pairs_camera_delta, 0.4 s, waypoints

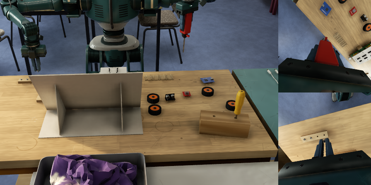R -513 -121 1621, 0 85 53, 100 -3 5, 8. L 233 -336 1611, 0 84 54, -79 33 -52, 42. Base. Camera 844, 0 -84 -54

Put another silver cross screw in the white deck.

R: position x=+149 y=-33 z=-10 rotation rx=+0.0 ry=+0.0 rz=-0.1 grip=-3 | L: position x=+0 y=-1 z=+0 grip=-10 | base forward=+0 left=+0 turn_left=+0.0
